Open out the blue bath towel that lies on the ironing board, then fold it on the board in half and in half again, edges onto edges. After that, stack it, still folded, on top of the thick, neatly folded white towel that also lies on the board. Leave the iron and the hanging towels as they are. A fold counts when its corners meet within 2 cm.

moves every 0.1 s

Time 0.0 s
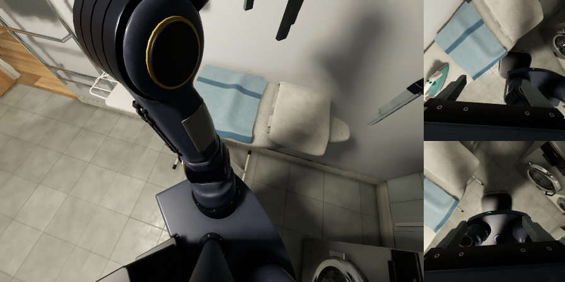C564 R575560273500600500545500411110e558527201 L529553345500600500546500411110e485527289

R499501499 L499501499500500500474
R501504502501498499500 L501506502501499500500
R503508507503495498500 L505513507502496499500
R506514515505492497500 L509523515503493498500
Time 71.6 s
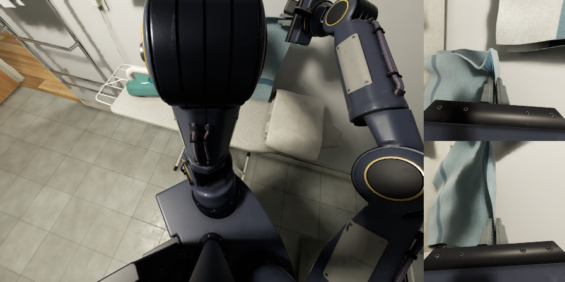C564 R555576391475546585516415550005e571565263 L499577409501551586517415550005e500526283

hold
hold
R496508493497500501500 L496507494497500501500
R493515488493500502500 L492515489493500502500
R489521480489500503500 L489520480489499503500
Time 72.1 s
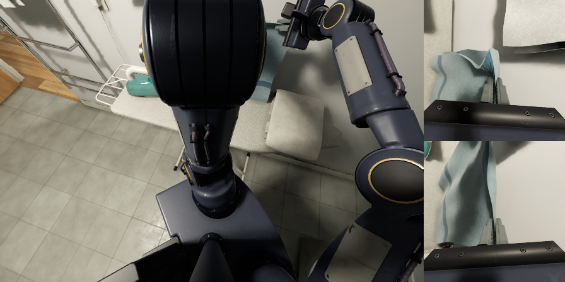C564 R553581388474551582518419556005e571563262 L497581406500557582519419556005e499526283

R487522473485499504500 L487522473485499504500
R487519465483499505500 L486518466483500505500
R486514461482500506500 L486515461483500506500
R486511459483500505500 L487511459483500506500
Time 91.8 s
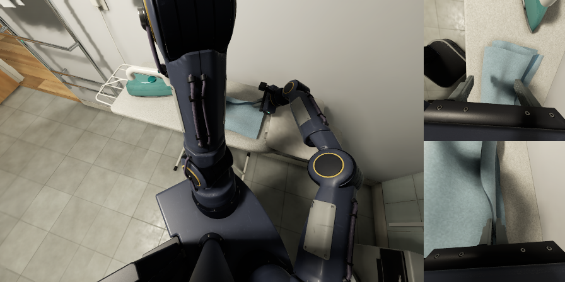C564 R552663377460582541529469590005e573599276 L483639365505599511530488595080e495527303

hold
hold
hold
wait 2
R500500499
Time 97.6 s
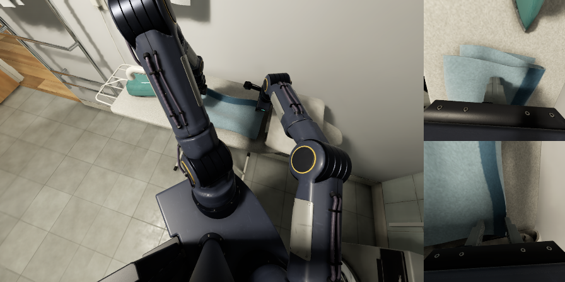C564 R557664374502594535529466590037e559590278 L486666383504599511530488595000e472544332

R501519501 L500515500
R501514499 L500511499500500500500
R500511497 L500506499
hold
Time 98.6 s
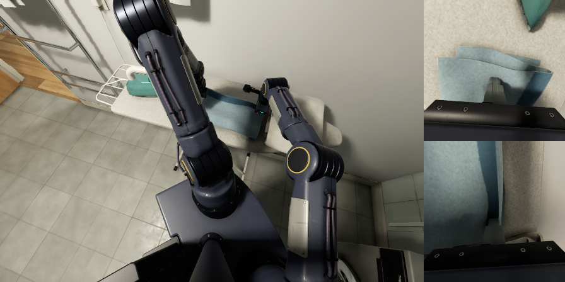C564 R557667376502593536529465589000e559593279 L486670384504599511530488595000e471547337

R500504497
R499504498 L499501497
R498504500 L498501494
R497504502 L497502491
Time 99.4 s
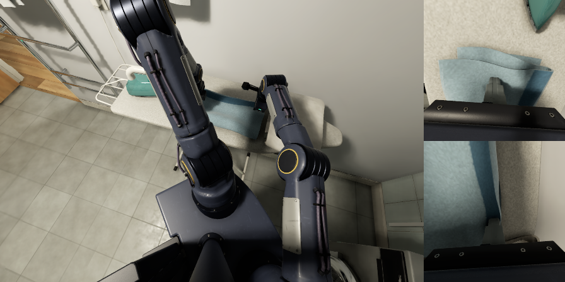C564 R556667379502594535529466589000e555600280 L485670380504599512530487594000e471545333

R498502500 L497502491
L498502493
hold
hold
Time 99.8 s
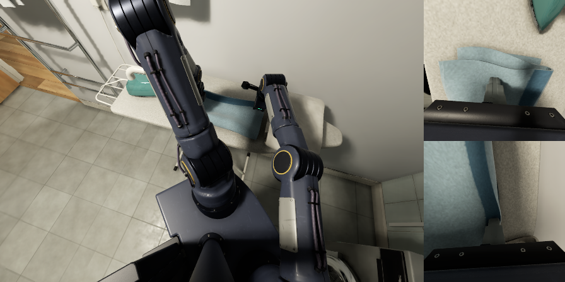C564 R556667379502594535529466589000e553603281 L485670378504599512530487594000e471544333

hold
L498495495
L498489493
L498486492
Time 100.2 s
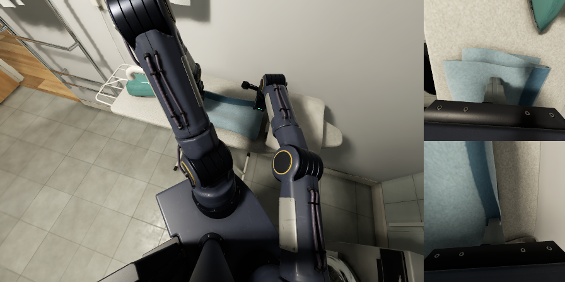C564 R556667379502594535529466589000e554603281 L484667377504599512530488595000e472543330

L498486492
L496491489
L494496485
L494499483
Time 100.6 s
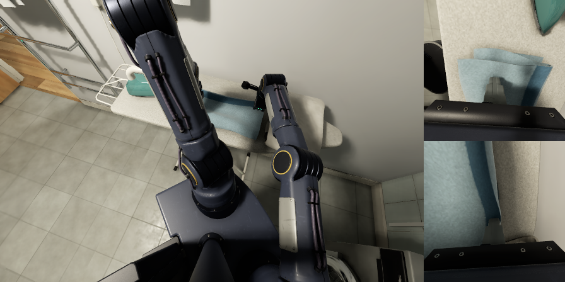C564 R556667380502594535529466589000e553603281 L482663372504599511530488595000e474539325

L494501483499501501500
L495506485
L496510489500500500500
L497513491
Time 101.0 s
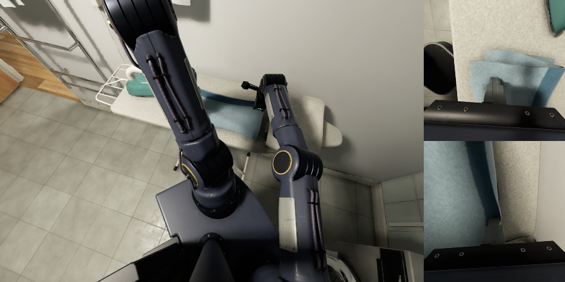C564 R556667380502594535529466589000e553603281 L480666367504599511531489594000e474538324

L497513491
L497509489
L496503488
R499501497 L496501488
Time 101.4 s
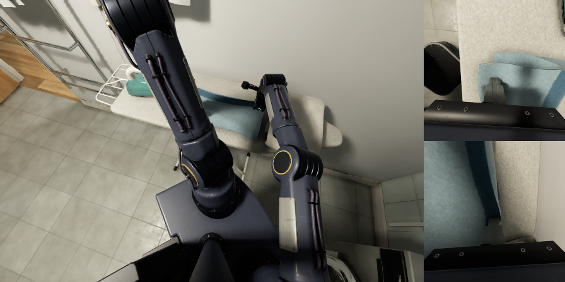C564 R556667380502594535529466589000e553603281 L479668363504599511531489594000e473539325

L497501491
hold
hold
hold
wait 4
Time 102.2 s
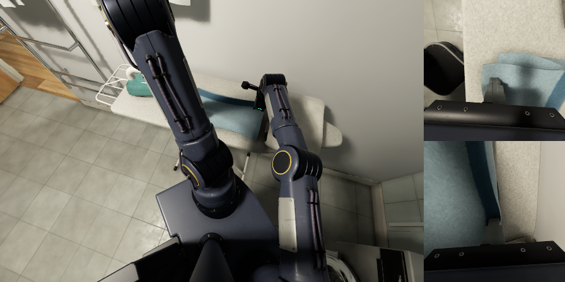C564 R556667380502594535529466589000e553603281 L479668361504599511531489594000e473539324

L501494500500500500540
L502486504500500500540
L503480512499500501540
L505480520497500501540
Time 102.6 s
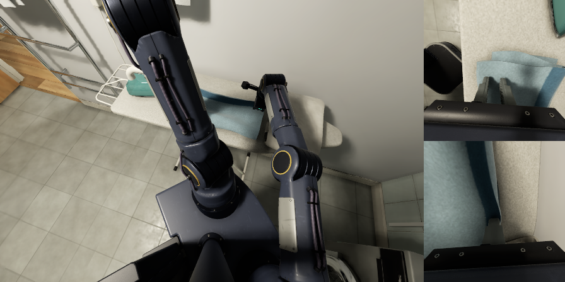C564 R556667380502594535529466589000e553603281 L480662365503600509531490595028e476536321

L508487527495500501540
L509496531493500502535e488514520
L509500533493500502500e485519526
L508500534493500502500
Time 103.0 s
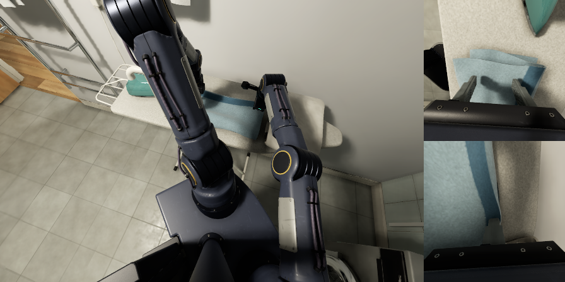C564 R556667380502594535529466589000e553603281 L484660379500600499531501595070e473541328

L508500532493500503500
L509501532493500503500
L509503532493500502500
L508507530493500502500
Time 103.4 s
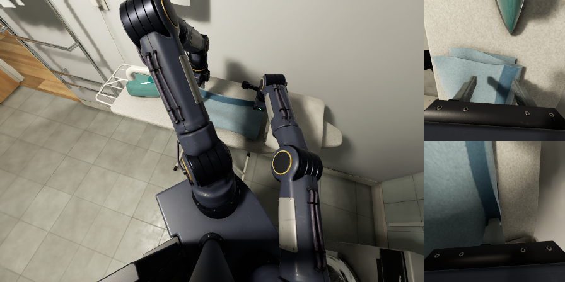C564 R556667380502594535529466589000e553603281 L487660393497599488531513594070e471551341

L505516520
L503523511
L501521505e497517512
L501516501
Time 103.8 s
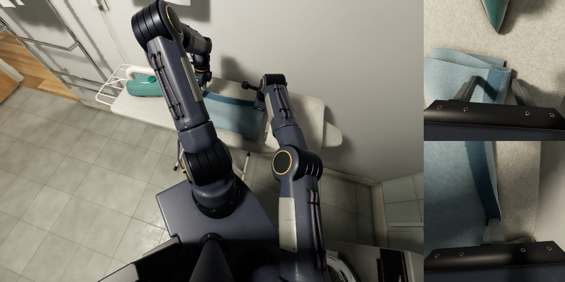C564 R556667379502594535529466589000e553603280 L489668399496599486531515594070e471560349

L498509495
L497503489
L495500486
L495500486
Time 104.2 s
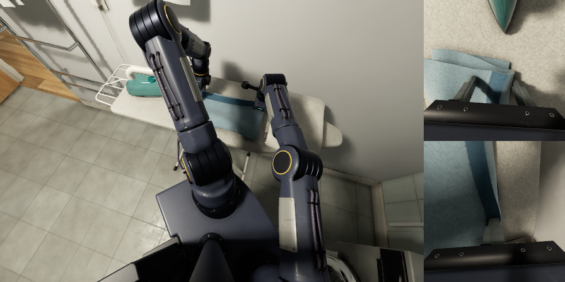C564 R556667379502594535529466589000e553603281 L487670395496599486531515594070e470560349

L495501487
L496501489
L497500491
L498500493
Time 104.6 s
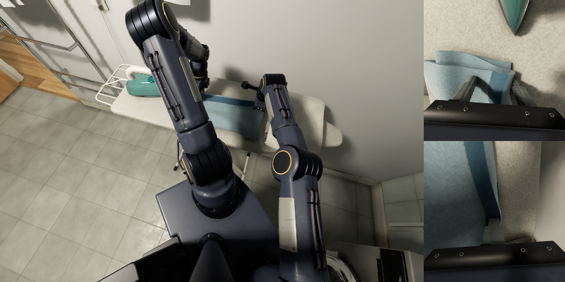C564 R556667379502594535529466589000e553603281 L486670391496599486531515594070e470557346

hold
L499500498
hold
hold
R499491497500500500540 L500491500500500500510
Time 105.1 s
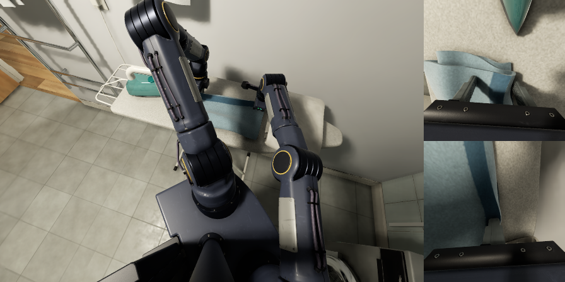C564 R556667379502594535529466590000e553603281 L486669390496599486531515594070e470557346

R499480495500500500540 L500481500
R495471487498500500540 L499472492502500500500
R491468476496501500540 L497467482505500499500
R486471465493501500540 L495469472507500498500
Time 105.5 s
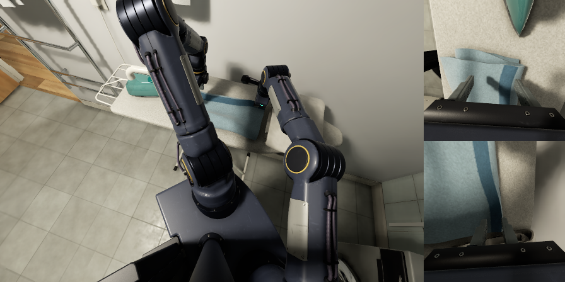C564 R553655373502595531529470591035e556589278 L485657386497600491531510595080e472548337

R483478458492501499540 L494475465508500497500
R482482457491500499538 L493479463508500497500
R482481457491500500500 L493479462508500497500
R484483461492501500500 L494481465508500497500
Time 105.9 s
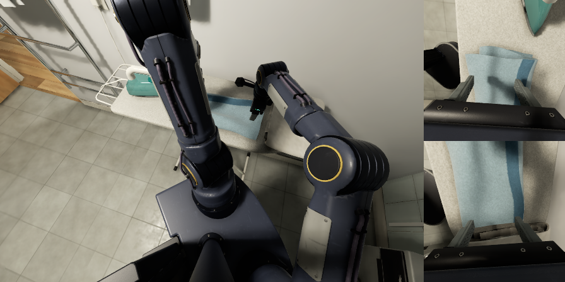C564 R546646355503598519530481594080e556570270 L483647371501600503531497595080e481533318

R485485464493501500500 L494483469507500498500
R488489472494500500500 L495486476505500498500
R491492480495500500500 L497490483503501498500
R495496490 L499496490502501499500
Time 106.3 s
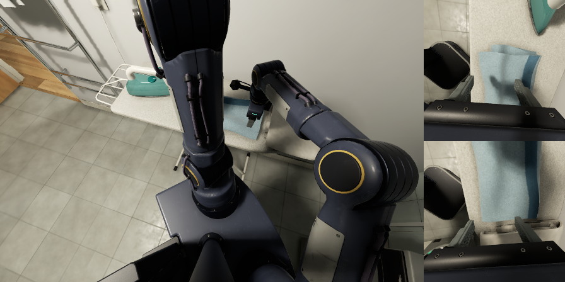C564 R541641345503599511531488594080e555561265 L481642362504599511531489594080e493527304

R498499496 Le507499498
R499501498
hold
hold
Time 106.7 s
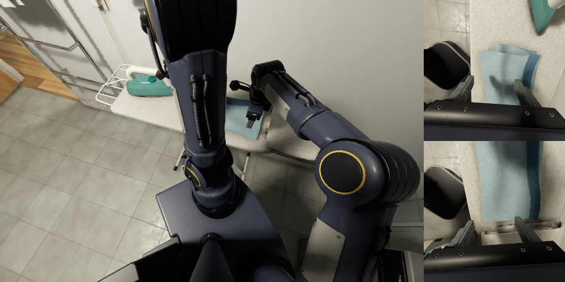C564 R541641345503599511531489595080e555561265 L481642362504599511531488594080e495527303

R499509498 L498509498499500500522
R498519497 L497519498
R497531496501501499500 L496531498
R497537496 L496538497500501500500
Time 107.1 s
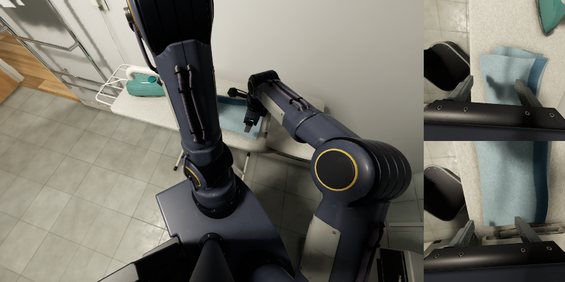C564 R540651344504599512531488594080e555562266 L479652361504599510531490594090e489529309

R497539496 L497539497
R498537497 L498536498
R499531498 L499531498500500501500
R500525499 L500525499
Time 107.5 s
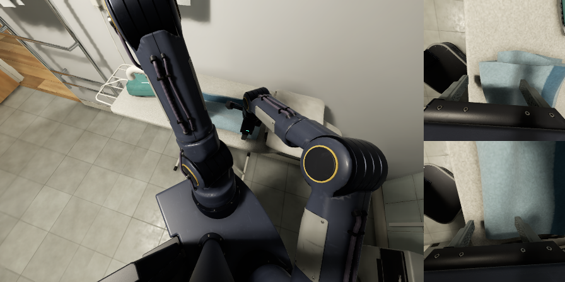C564 R539664343504599512531488594080e554568270 L479665361504599509532490594102e476536322

R500519498 L501519499500500500500
R500514498 L500514498
R500507499 L500507498
hold
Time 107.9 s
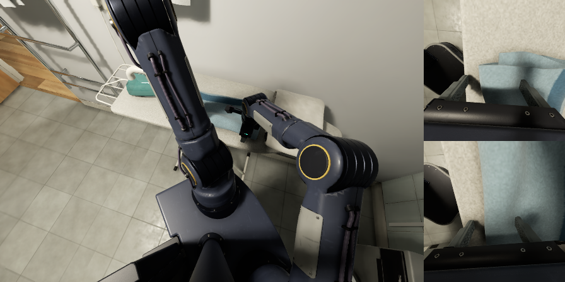C564 R539670343504599512531487594080e554571272 L479671361504599510532490594102e474540327

hold
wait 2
R500502499
R500503499 L499502498
R500504499 L499503498
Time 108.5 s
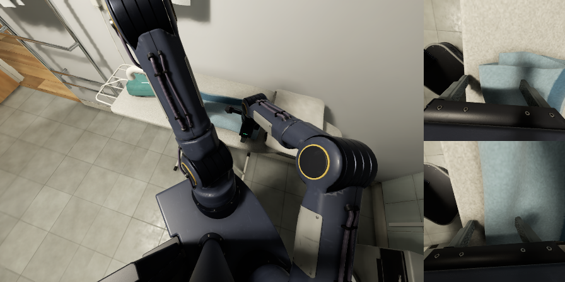C564 R539671343504599512531487594080e554572272 L479671361504599510532489594102e473540327

R500504499
R500504499500501500503
R500503499500501500503 L500502498
R500503498500500500503
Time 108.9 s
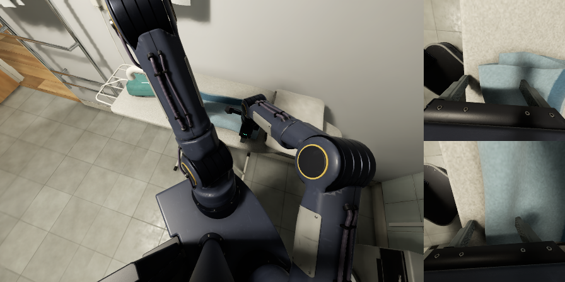C564 R539672344504599512532487594080e554572272 L479671361504599510532489594102e473540327

R500502498500500500503
R501502499
hold
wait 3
R502502503500500500473 L501503503500500500472
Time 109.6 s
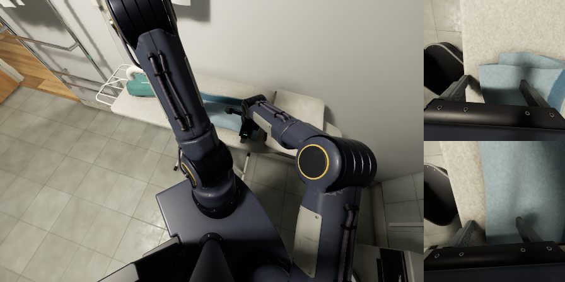C564 R539672343504599513532487594083e554572272 L479671361504599510532489594102e473540327

R504502507501500499500 L503503507502500499500
R504503508 L503503508503500499500
R503502507502500499500 L503502507503499499500
R502502504 L502502503
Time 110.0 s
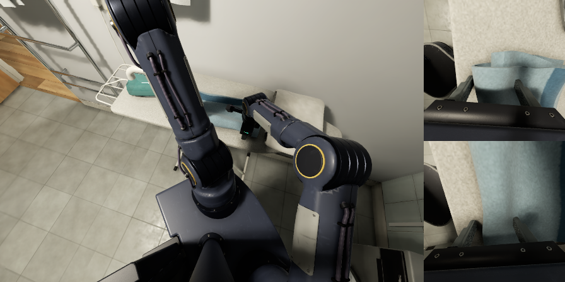C564 R541672346505599514531485594072e554573273 L480671364505599515532485594079e473541328

L500502499500500500497
hold
hold
hold
hold
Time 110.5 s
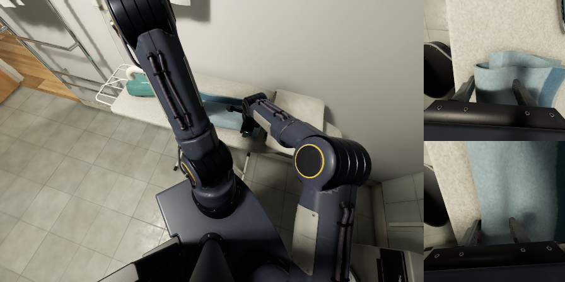C564 R541672347506599516531483593056e553573273 L481672365505599516532483593072e473541329

R500502500501500500490 L501501501501500500490
R501502503504500499490 L502501505504500499490
R502502504506500498490 L502502505505500498490
R502502505505500498500 L502501506505500498490
